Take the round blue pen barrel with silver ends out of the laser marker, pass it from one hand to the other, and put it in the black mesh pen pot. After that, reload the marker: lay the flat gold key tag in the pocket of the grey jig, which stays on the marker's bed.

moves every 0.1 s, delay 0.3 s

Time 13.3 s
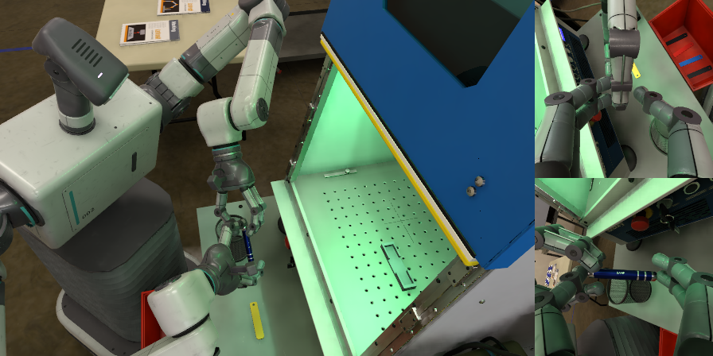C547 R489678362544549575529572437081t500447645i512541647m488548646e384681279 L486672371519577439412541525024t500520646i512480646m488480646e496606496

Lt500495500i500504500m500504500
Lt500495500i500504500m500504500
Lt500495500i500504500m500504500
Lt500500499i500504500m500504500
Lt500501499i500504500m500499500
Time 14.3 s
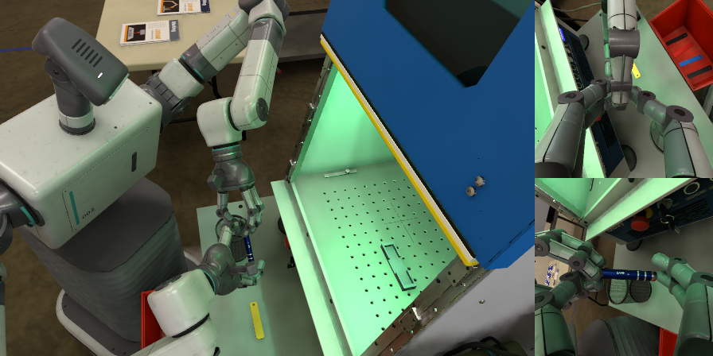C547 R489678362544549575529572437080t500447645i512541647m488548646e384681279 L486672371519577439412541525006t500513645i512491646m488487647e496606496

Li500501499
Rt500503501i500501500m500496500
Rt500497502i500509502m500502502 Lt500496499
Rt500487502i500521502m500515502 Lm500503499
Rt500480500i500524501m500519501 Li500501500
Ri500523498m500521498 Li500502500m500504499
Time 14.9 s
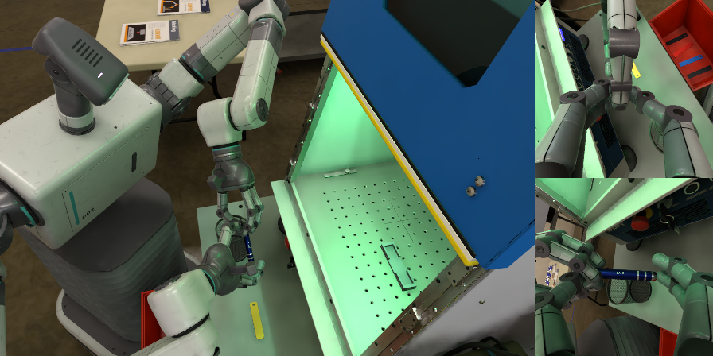C547 R489678362544549575529572437081t500447645i512541647m488548646e384681279 L486672371519577439412541525003t500511645i512494646m488488646e496606496

Rt500492499m500513498
Rt500496499i500508498m500508498
hold
Rt500497499 Lt500496499m500505498
R497496497t500509500i500495500m500494500
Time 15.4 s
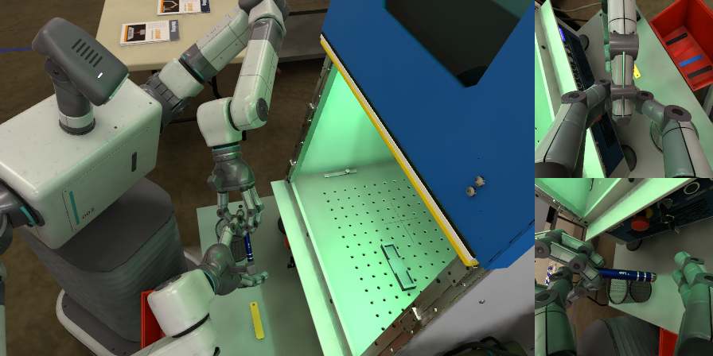C547 R489678362544549575529572437126t500427646i512570647m488571647e384681279 L486672371519577439412541525002t500510645i512495646m488488647e496606496

R492491489t500513500i500489500m500489500
R489487482500501500500t500512500i500488500m500488500
R488487477498503502500t500509500i500489500m500488500e484488492 L499498500
R489490477496506504500t500506500i500489500m500488500 L498499502501500500500
R493495480494510506500t500506500i500489500m500488500 L496499507505499501500
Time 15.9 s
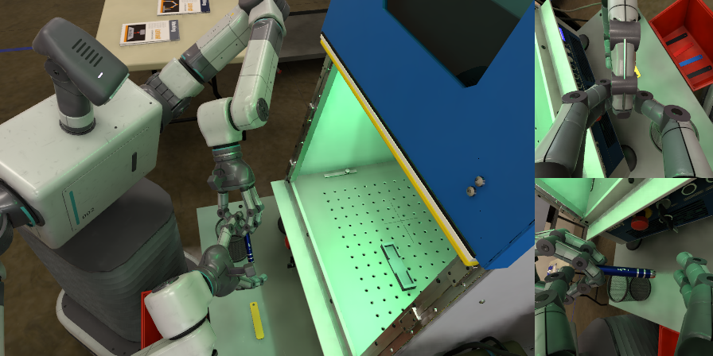C547 R488676360544549575529572437118t500433646i512568647m488568647e383680279 L486672371519577439412541525001t500510645i512495646m488488647e496606496

R498500485493513508500t500505500i500489500m500488500 L494499511508499502500
R500502487492514509500t500506500i500489498m500488496 L493499513510499502500
R501504489492513509500t500507499i500489493m500488491 L492500516511499502500
R502505490492513509500t500508500i500488489m500487486 L490500519513499503500
R502506491491514509500t500509498i500487486m500488488 L489500520515499503500
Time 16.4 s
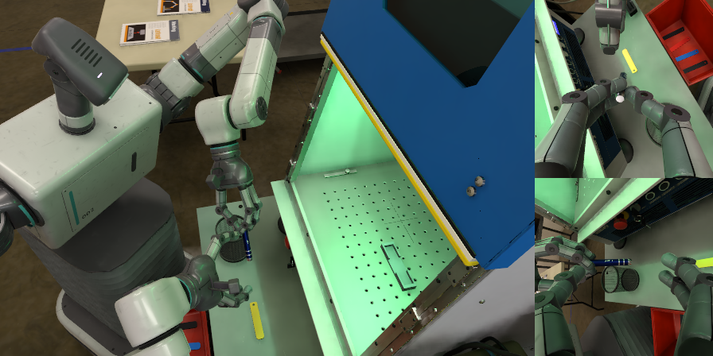C547 R484673349549559564513568428089t500444646i512551647m488550647e375672275 L485672373519581444412538526001t500510645i512495646m488488647e495605495

R502505492491514509500t500509494i500489490m500489492 L489500519515499503500
R503505492492514509500t500509491i500490494m500490497 L490501517513499503500
R504506492492514509500t500510488i500491498m500494499 L492501515511499503500
R504506492492514509500t500511489i500494500m500495500 L494500513509499502500
R503506492492514509500t500509493i500496500m500497500 L494499511508499501500
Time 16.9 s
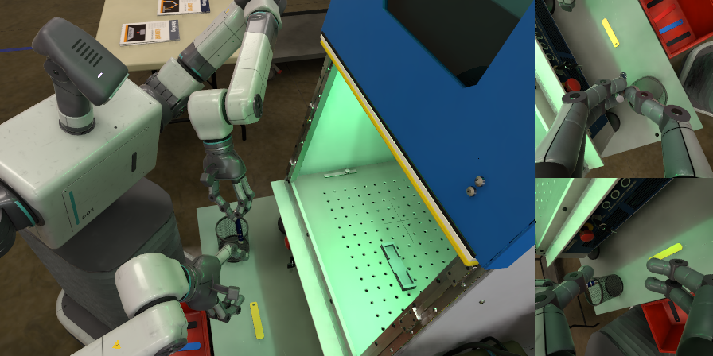C547 R485677342551575541482556419057t500456644i512531633m488530632e379663274 L480673383515593466409527533001t500510645i512495646m488488647e493602493

R503506491491514508500t500507497i500498500 L495499508506500501500
R503505491491513508500t500506499 L497499504
R503505492492513509500t500505500
R503506492492514509500t500504499m500499499
R504506492491514509500t500505499i500498499m500498499
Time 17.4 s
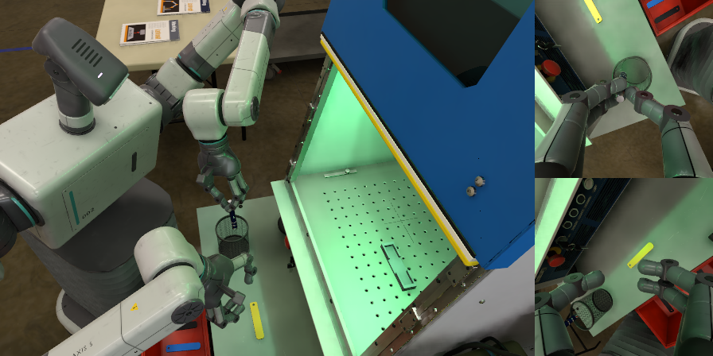C547 R488682337545588516453539421034t500471630i512522631m488522631e387656276 L477674390512598482408518535001t500510645i512495646m488488647e492599490

R504506492491514509500t500499500i500499500m500499500
R504506492492514509500t500501500i500498500m500498500e522488512
R503506491492514508500i500501500m500501500 Le504503498
R503506491492513508500t500501500i500501500m500501500
R503507493493512508500
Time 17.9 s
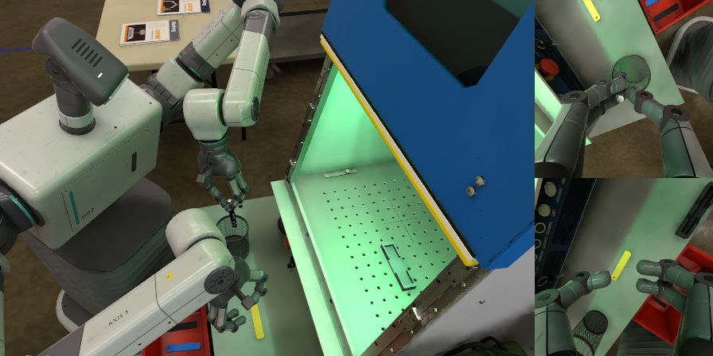C547 R490686331530595492429517432026t500478629i512521630m488521630e399650280 L477674390512598483408517535001t500510645i512495646m488488647e492599490

R503505494494510507500
R502503495494508505500
R501502496496507504500e510492508
R500500498
hold
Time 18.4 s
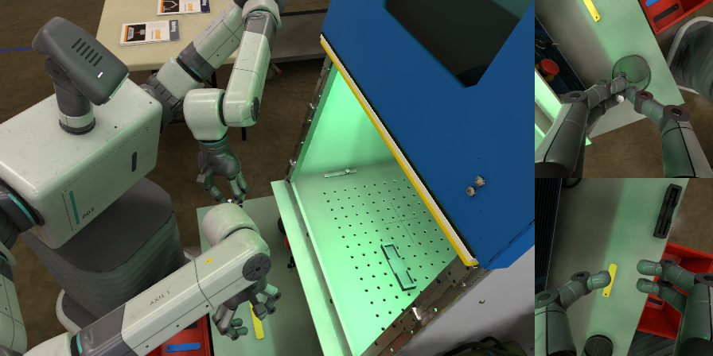C547 R492690326512596474414497450027t500477629i512522631m488521630e409646286 L477674390512598483408517535001t500510645i512495646m488488647e493600490

hold
L499508500
L500518499
L500525499
R499499500 L500526499
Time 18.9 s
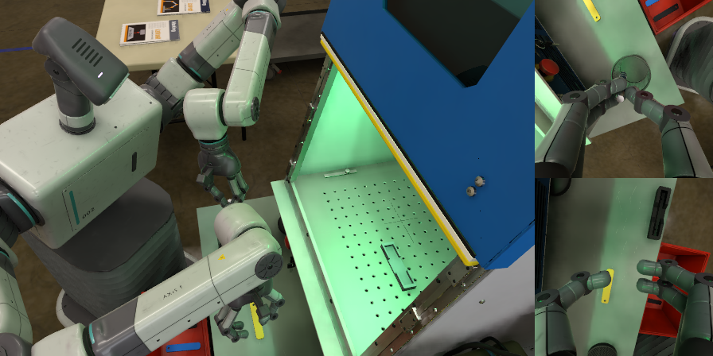C547 R492691325507595470411492455027t500477629i512522631m488521630e411643288 L477674390512598483408517535001t500510645i512495646m488488647e493600490

L499527499
L499525499
L500521500e512513489
L500516500e514517492
L499513500500500500500e511513492
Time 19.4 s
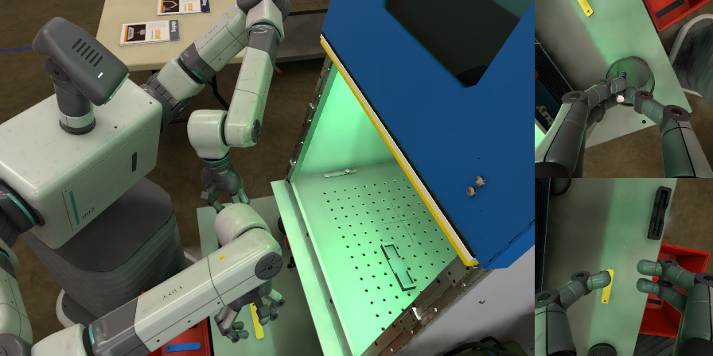C547 R492691325507595470411492455027t500477629i512522631m488521630e411643288 L477687389512598483408517535001t500510645i512495646m488488647e495601485

L499510500
L499505500
hold
hold
Lt500498499m500504499
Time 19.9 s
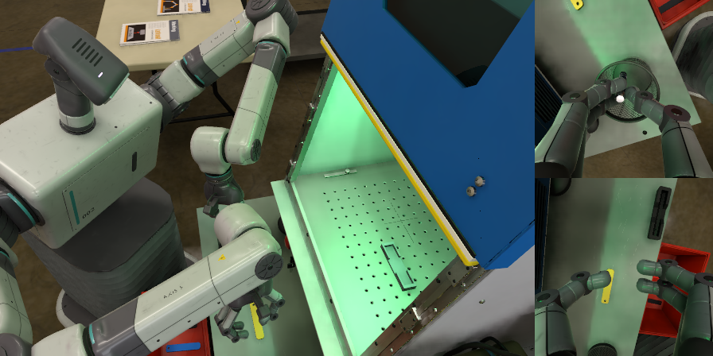C547 R492691325507595470411492455027t500477629i512522631m488521630e411643288 L477697389512598483408517535001t500510645i512495646m488488647e500606482

Lt500499500m500501500
Lt500501500i500499500m500499500
Lt500501500i500498500m500499500
Lt500502500i500497500m500498500
Lt500503500i500497500m500498500
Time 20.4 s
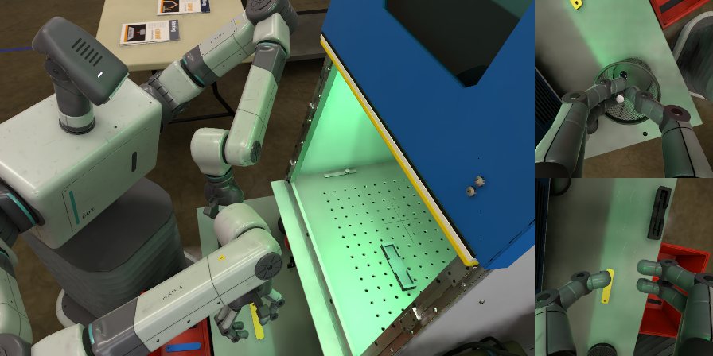C547 R492691325507595470411492455027t500477629i512522631m488521630e411643288 L477697389512598483408517535002t500510646i512495646m488487647e500606482

Lt500504500i500496500m500497499
Li500494501
Lm500500499
Li500496501m500502500
hold
